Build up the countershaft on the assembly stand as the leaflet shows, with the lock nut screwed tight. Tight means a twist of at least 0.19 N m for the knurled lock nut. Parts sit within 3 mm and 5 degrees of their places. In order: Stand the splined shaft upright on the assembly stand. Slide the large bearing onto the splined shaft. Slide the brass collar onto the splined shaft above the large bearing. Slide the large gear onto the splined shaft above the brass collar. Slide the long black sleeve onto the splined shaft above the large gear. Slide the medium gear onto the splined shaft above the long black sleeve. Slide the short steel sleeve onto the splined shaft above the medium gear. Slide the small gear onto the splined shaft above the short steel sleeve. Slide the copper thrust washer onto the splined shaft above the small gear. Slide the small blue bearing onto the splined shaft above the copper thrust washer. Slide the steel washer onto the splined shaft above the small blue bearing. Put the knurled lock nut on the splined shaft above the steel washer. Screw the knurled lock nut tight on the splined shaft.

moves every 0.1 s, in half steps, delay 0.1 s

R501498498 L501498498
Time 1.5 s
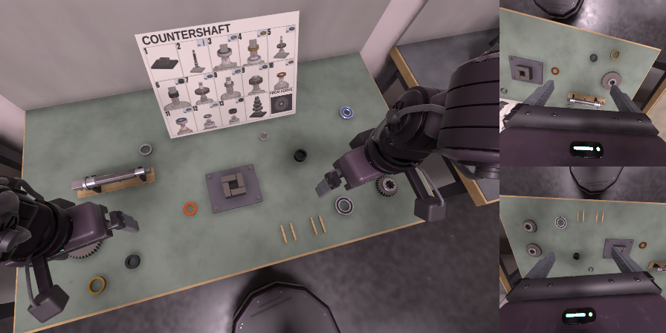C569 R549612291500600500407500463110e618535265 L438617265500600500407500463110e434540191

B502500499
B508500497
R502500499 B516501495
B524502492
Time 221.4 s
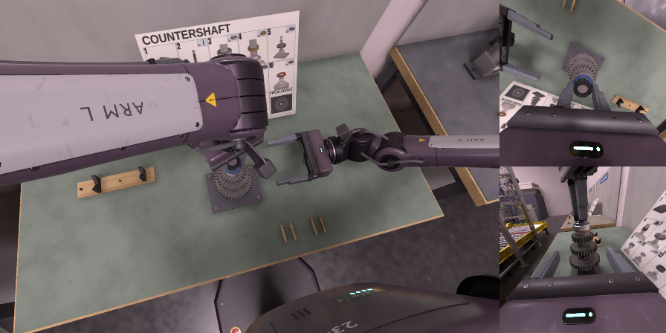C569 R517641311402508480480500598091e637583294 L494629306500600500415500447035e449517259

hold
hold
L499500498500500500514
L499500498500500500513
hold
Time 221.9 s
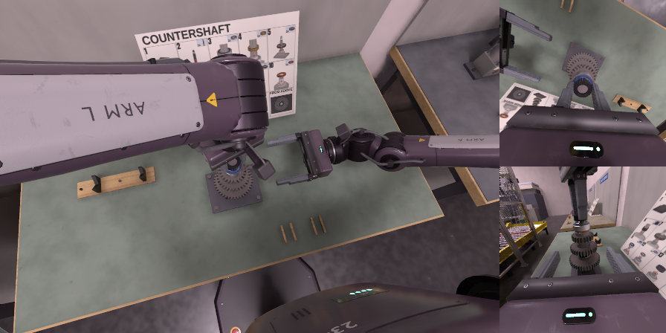C569 R517641311402508480480500598091e637583294 L494629306500600500415500448035e449517259

L499500496
hold
hold
L498498499499492498500
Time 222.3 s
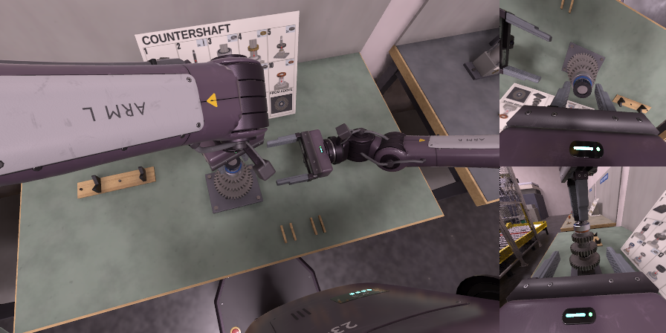C569 R517641311402508480480500598091e637583294 L494629306500600500415500448048e449517259

L497498497499476498500
L497500497500452500500
L499500498500424500500
L500498500500406500500
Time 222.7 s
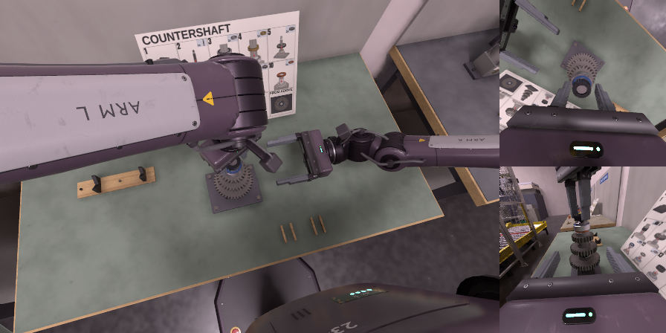C569 R517641311402508480480500598091e637583294 L494629306501600500439500421048e446520260

L499500498500400500500
L499500498500400500500e488520510
L499498498500400500500
L499498496500400500500
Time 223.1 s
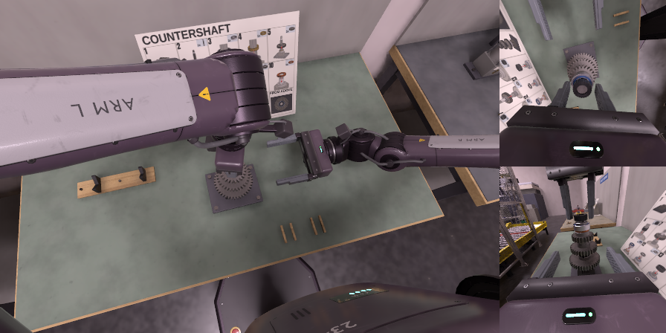C569 R517641311402508480480500598091e638583294 L494629306500600500512500401048e443524262

L499500496500400500500
L497500497500400500500
L497498497500400500500e490518509
L497498497500400500500
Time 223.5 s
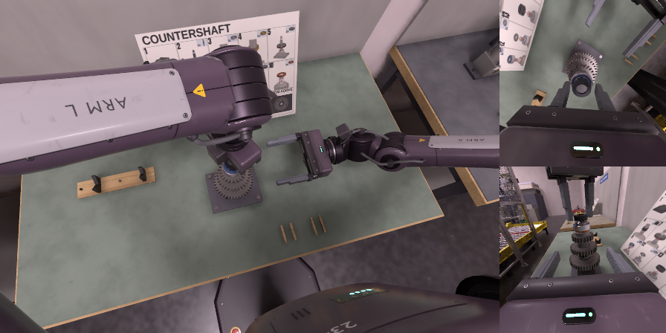C569 R517641311402508480480500598091e638583294 L494629306500600500578500437048e439529263

L499498496500400500500
L499500496500400500500
L497500497500400500500e493518506
L497500497500400500500
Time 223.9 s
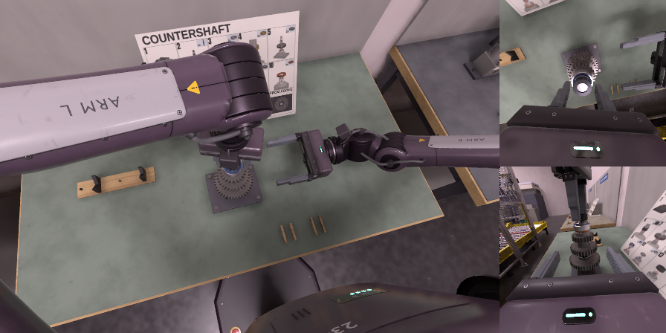C569 R517641311402508480480500598091e637583294 L494629306500600500600500509048e437534265

L498498499500402500500
L497498497500400500500e496514507
L499498498500400500500e504496501
L499500496500400500500
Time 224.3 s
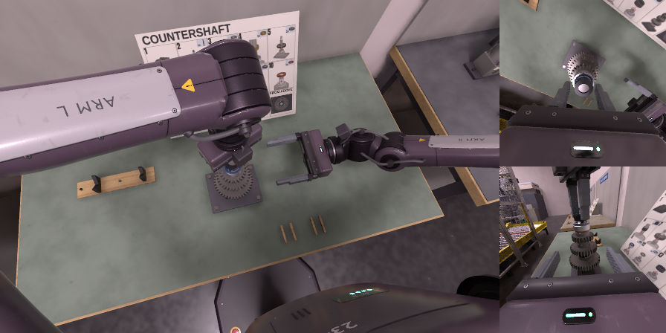C569 R517641311402508480480500598091e637583294 L493629306500600500566500576048e436535265

L499498496500400500500e502500501
L499498496500400500500e506490500
L499498496500400500500
L501498498500400500500e503506503
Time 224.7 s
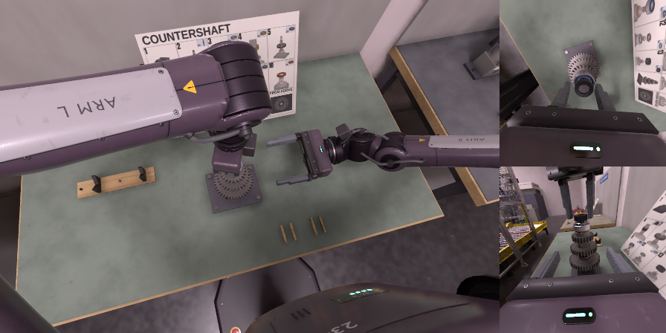C569 R517641311402508480480500598091e637583294 L494629306500600500495500600048e435536265

L500498500500400500500e507496502
L499498498500400500500
L501498498500400500500e501502504
L499500496500400500500e506494500
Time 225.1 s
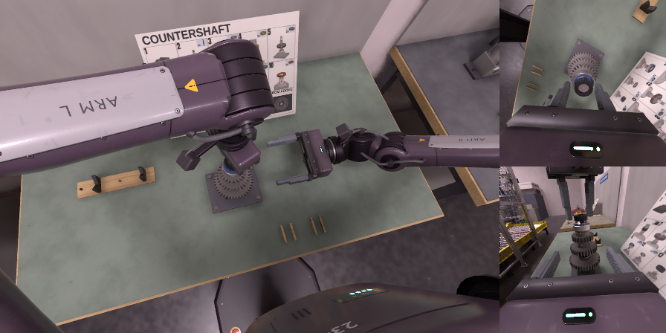C569 R517641311402508480480500598091e637583294 L494629306500600500426500568048e436536265

L497500497500400500500
L499500496499414498500e495512504
L498500499499440498500
L497498497500466500500
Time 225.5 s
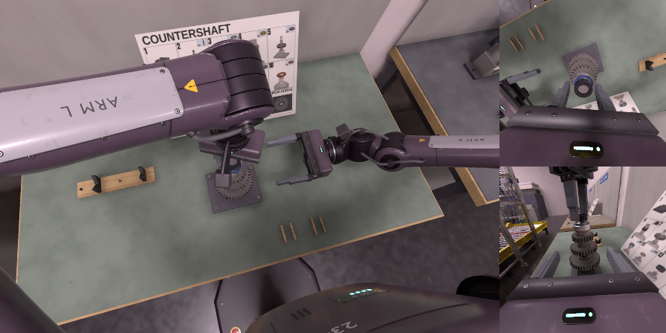C569 R517641311402508480480500598091e638583294 L494629306500600500401500512048e435537266

L499498496
hold
hold
L499498498500500500460
L498498499500500500460
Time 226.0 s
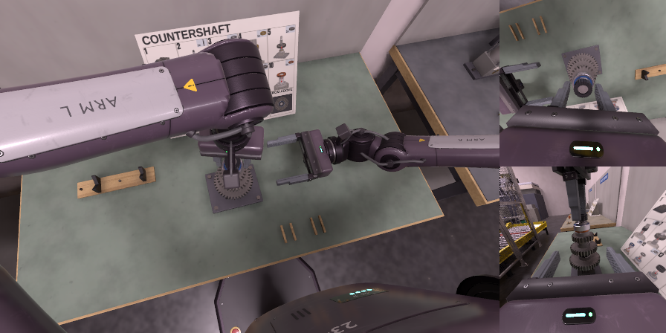C569 R517641311402508480480500598091e637583294 L494629306500600500400500506048e435537266

L497500497500500500460
L499500496
hold
L499498498502500499462
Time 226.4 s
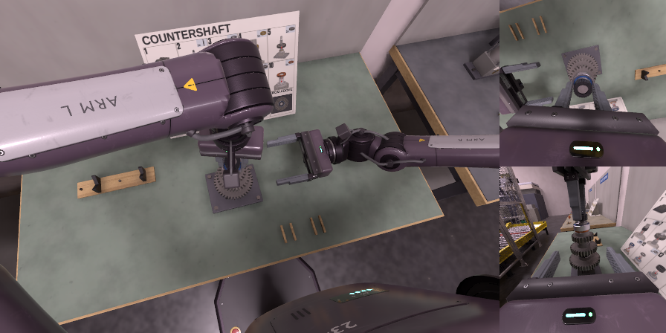C569 R517641311402508480480500598091e637583294 L494629306500600499400500506035e435537266

hold
hold
L499498496500508500500
L499500496500524500500
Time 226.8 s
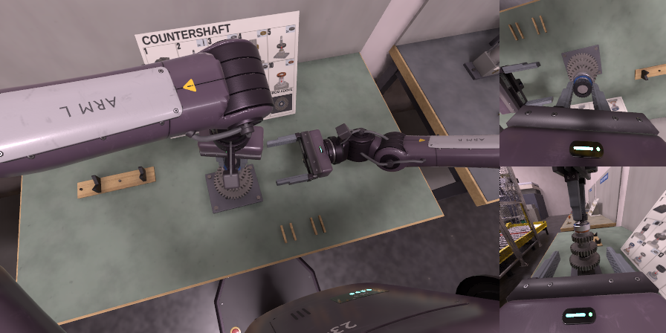C569 R517641311402508480480500598091e637583294 L494629306500600500400500508035e435537266

L499500496500548500500
L499502496500576500500e510486497
L501502498500594500500
L501502498500600500500
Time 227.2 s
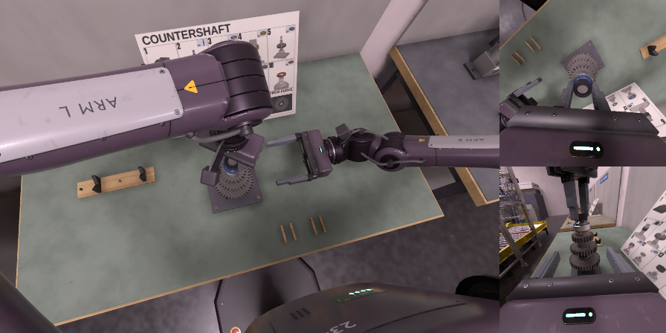C569 R517641311402508480480500598091e638583294 L494629306500600500418500557035e437534265

L501502498500602500500e512482499
L501502498500602500500
L501502496500600500500e512482497
L501504496500600500500
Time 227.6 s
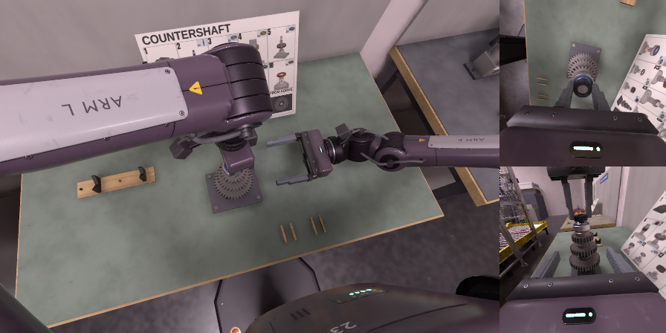C569 R517641311402508480480500598091e637583294 L494629306499600500481500598035e439530264

L501504496499602498500e513482496
L501504496499602498500
L501504496500600500500
L501502496500600500500e517482495
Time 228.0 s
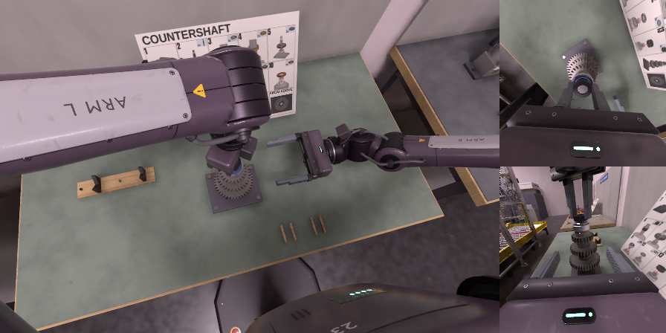C569 R517641311402508480480500598091e637583294 L494629306500600501555500583035e442526262

L500502494500600500500
L500502494500600500500e519480494
L500502494500602500500
L498502494500602500500
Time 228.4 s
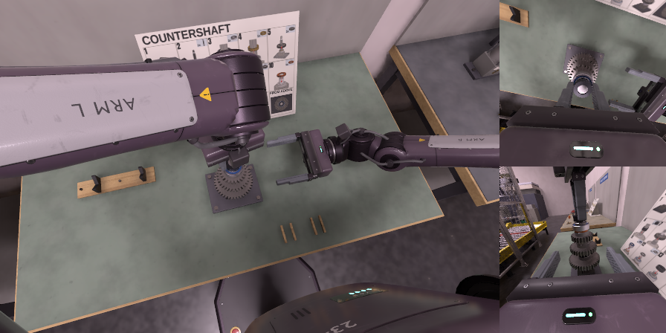C569 R517641311402508480480500598091e638583294 L494629306500600501598500521035e446521260

L498502494500600500500e506496500
L498502494500600500500
L498502494500600500500e503502503
L498500494500600500500
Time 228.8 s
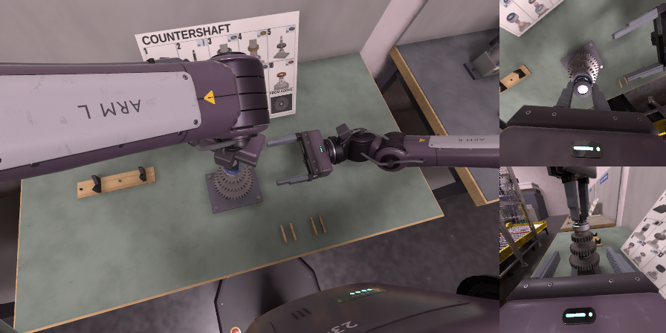C569 R517641311402508480480500598091e637583294 L494629306500600501585501447035e447519260

L499500496498600501500e497506505
L496500495498600501500
L496500495499600498500e501502502
L496500495500600500500e499504504
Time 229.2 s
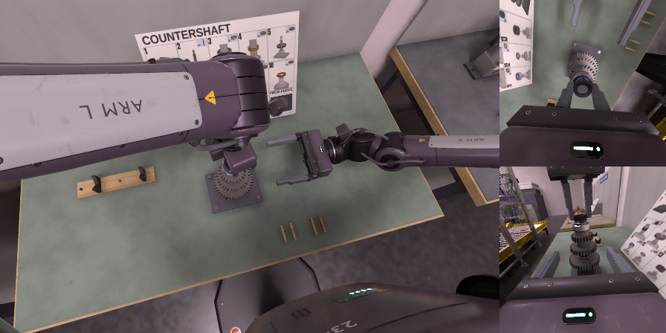C569 R517641311402508480480500598091e638583294 L494629307500600501525500403035e447519259

L498500494500602500500e502504506
L497500497500600500500e501504504
L497500497500600500500
L497498497500600500500
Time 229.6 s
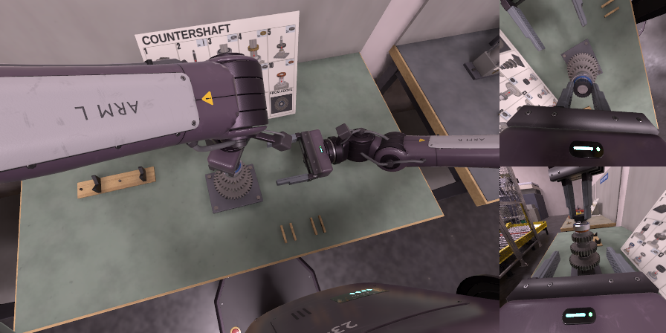C569 R517641311402508480480500598091e637583294 L494629306501600500450501413035e447519259

L497498497500586500500
L497498497500560500500
L499498496500534500500
hold
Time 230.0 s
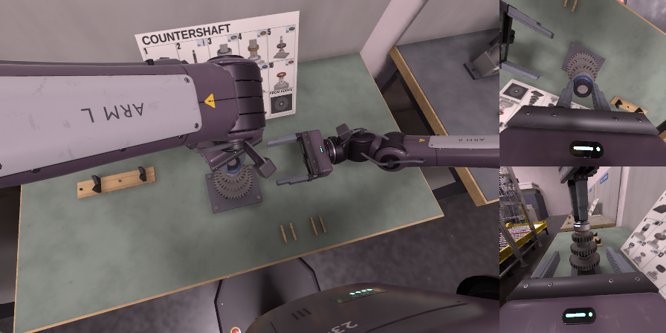C569 R517641311402508480480500598091e638583294 L494629306501600500415501447035e450516258

hold
L497498497500500500514
L497498497500500500512
hold
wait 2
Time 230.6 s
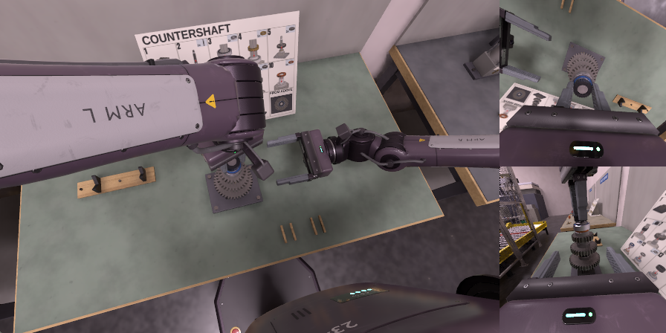C569 R517641311402508480480500598091e638583294 L494629306500600500415500447042e450516258

L499498498
L499498498500498500500
L499500498500486500500
L501500496500466500500
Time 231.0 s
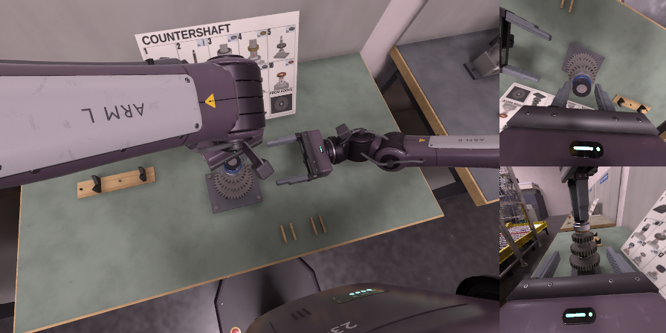C569 R517641311402508480480500598091e637583294 L494629306500600500416500446047e450516258

L499500496500438500500
L497500497500412500500
L499500498500402500500
L501498498500400500500e487520512
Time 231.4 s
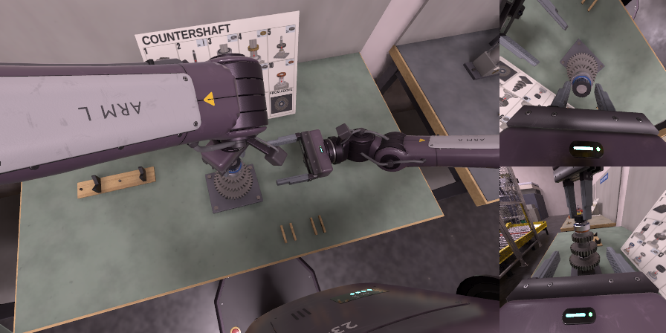C569 R517641311402508480480500598091e637583294 L494629306500600500456500410047e446520260

L501498498500400500500
L499500498500400500500
L499500498502400499500
L497500497502400499500e486520508
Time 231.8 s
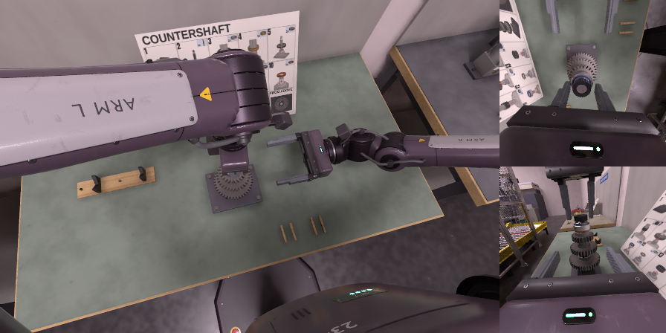C569 R517641311402508480480500598091e638583294 L494629306500600500530500405047e442525262

L497500497500400500500
L499498496500400500500
L499500496500400500500
L499500496500400500500e490520507
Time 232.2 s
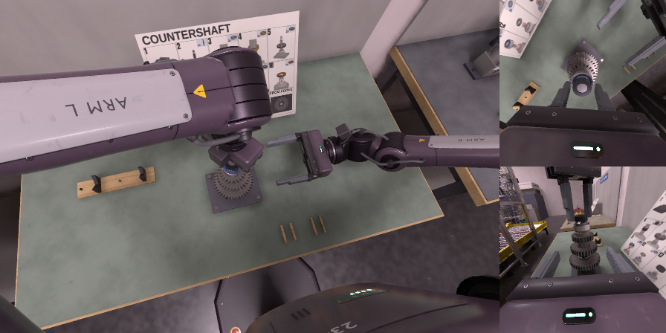C569 R517641311402508480480500598091e637583294 L494629306500600500588500453047e439530264

L499500496500400500500
L499498496500400500500
L497498497500400500500e491518507
L499498496500400500500
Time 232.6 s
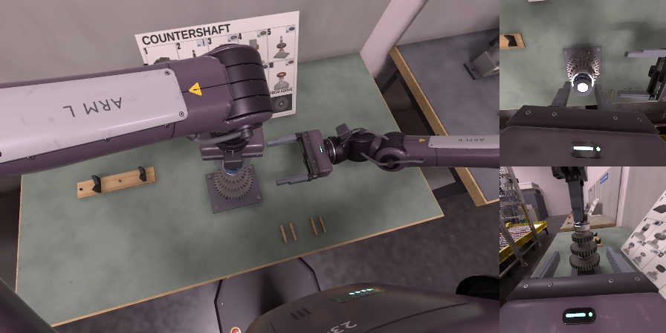C569 R517641311402508480480500598091e638583294 L494629306500600500596500528047e437534265

L499498498500400500500
L499500498500400500500e501504502
L499500498500400500500e504492499
L499498496500400500500
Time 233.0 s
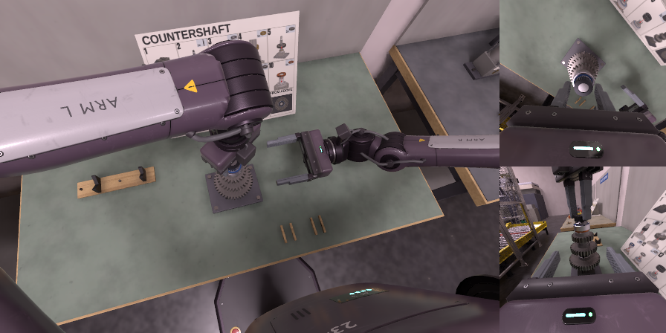C569 R517641311402508480480500598091e638583294 L494629306500600500550500587047e436535265

L499498496500400500500e501502502
L497500497500400500500e504494501
L498500499500400500500
L499500498500400500500e501504504
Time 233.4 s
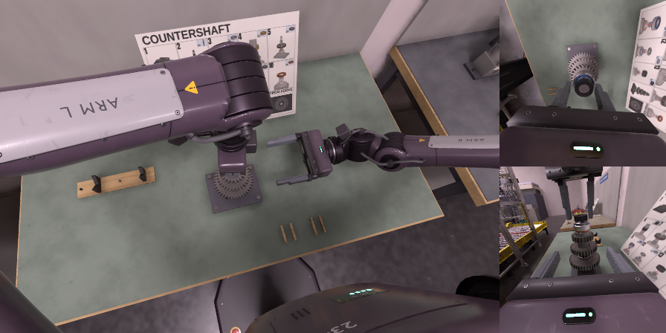C569 R517641311402508480480500598091e637583294 L494629306500600500475500597047e436536265

L499500498500400500500e506496500
L499498498500400500500
L499496498500400500500e501502502
L498496499500404500500e504492501
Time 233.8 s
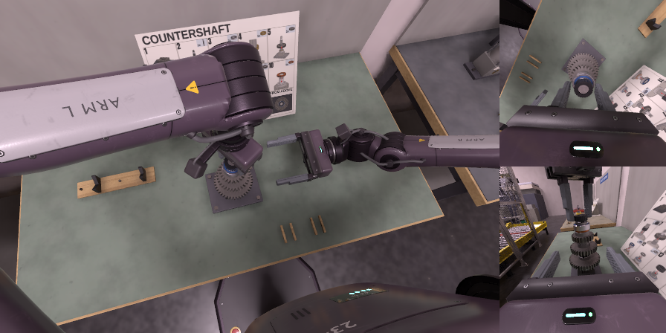C569 R517641311402508480480500598091e638583294 L494629306500600500415500552047e436536265

L499498496500428500500
L501500496500454500500
L499500496500478500500
hold
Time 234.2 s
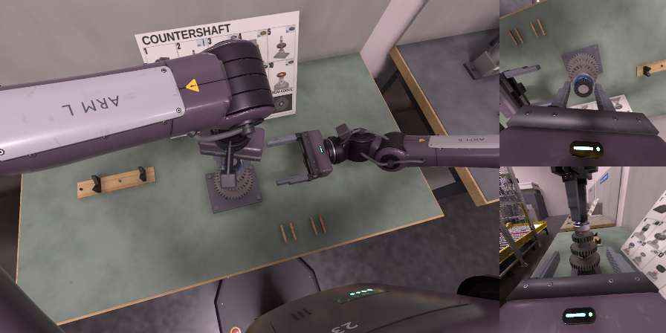C569 R517641311402508480480500598091e637583294 L494629306500600500400500507047e436536266

hold
L499498498502500499496
hold
hold
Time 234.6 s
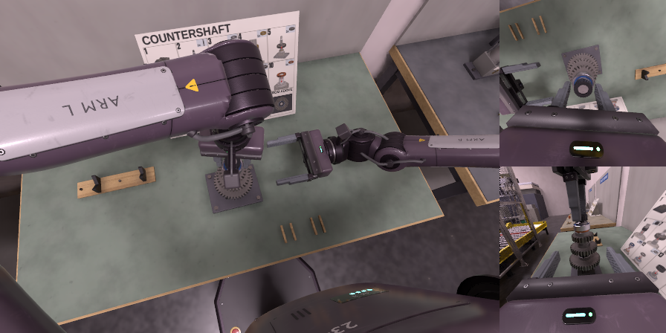C569 R517641311402508480480500598091e637583294 L494629306500600500400500506047e436536266

L499498496500500500506
L499500496500500500506
L499500496500500500506
L498500499500500500506
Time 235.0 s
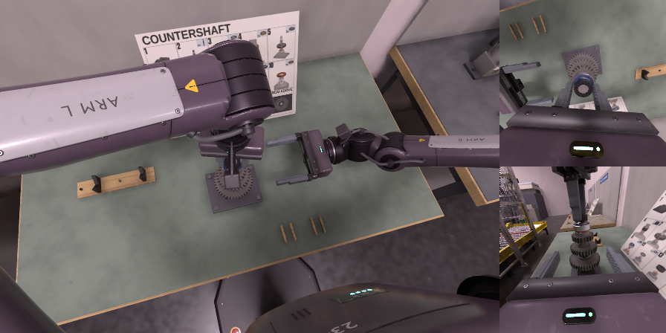C569 R517641311402508480480500598091e637583294 L494629306500600500400500506038e436536266

L499498498499500498506
L501498498499500498506
hold
L499498498500504500500
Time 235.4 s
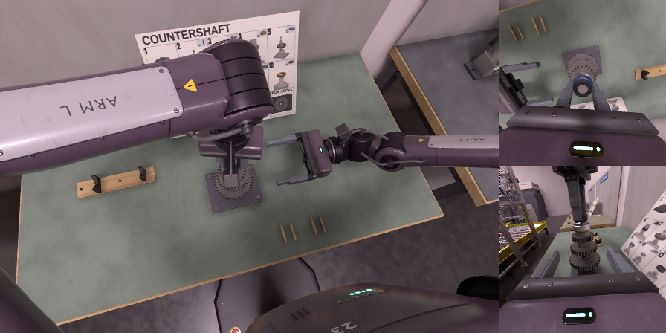C569 R517641311402508480480500598091e637583294 L494629306500600500400500506035e436537266

L499500498500516500500
L499502498500534500500e506492498
L499502496502562499500
L499502496502588499500
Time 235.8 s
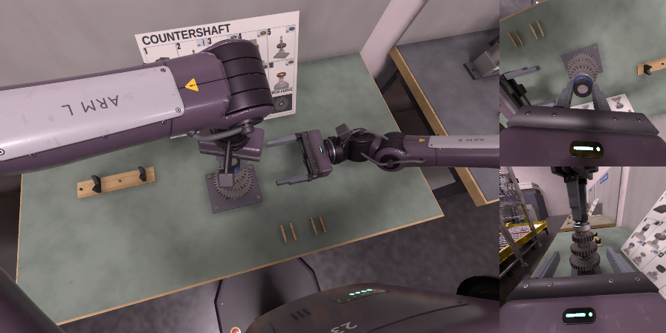C569 R517641311402508480480500598091e637583294 L494629306500600500403500525035e436535265

L499502498500600500500e512482497
L501502496500600500500
L501502496500600500500e514480498
L501502496500600500500
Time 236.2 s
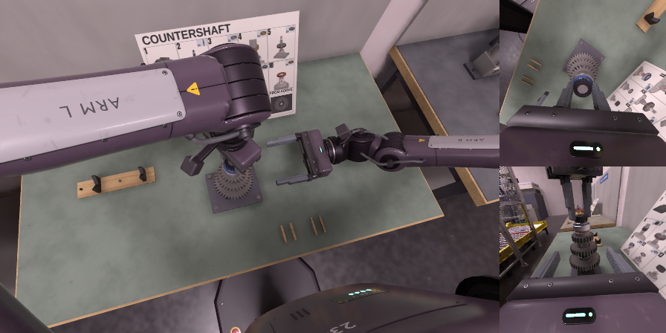C569 R517641311402508480480500598091e637583294 L494629306500600500446500584035e438530264

L501502496500602500500
L501502496500602500500e518480497
L501502496500600500500
L501502496500600500500
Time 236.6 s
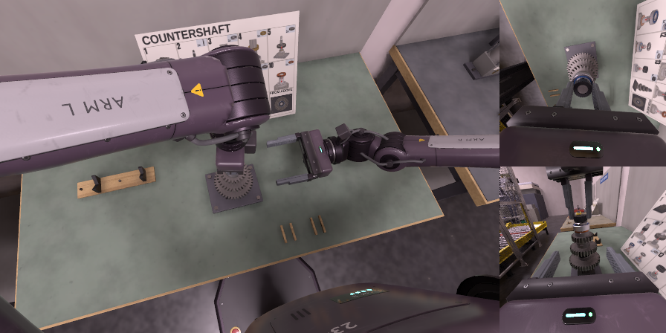C569 R517641311402508480480500598091e637583294 L494629306500600500520500598035e441526262

L500502494500600500500e519480494
L500502494500600500500
L498502494500600500500
L498500494500602500500e521480494
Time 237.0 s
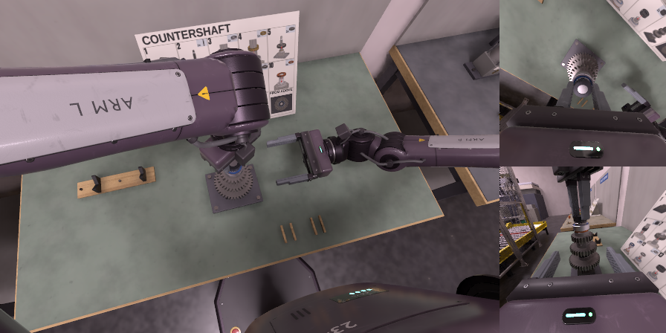C569 R517641311402508480480500598091e637583294 L494629306500600500582500557035e445521261

L498500494500602500500e513488496
L500500494500600500500
L498500494500600500500e499504502
L498500494500600500500
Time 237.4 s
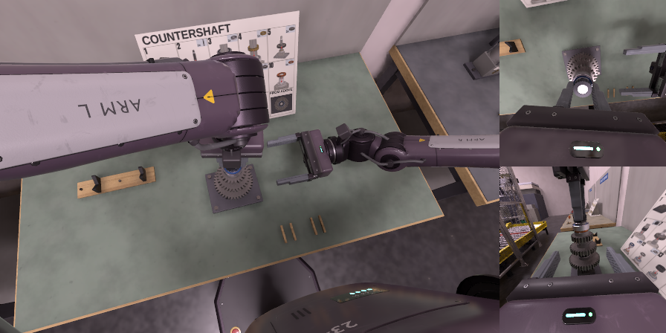C569 R517641311402508480480500598091e638583294 L494629306500600500599500483035e447519260

L498500494500600500500e502500501
L498500494500600500500e497506505
L499500496499600498500
L499500496498600499500e499506504
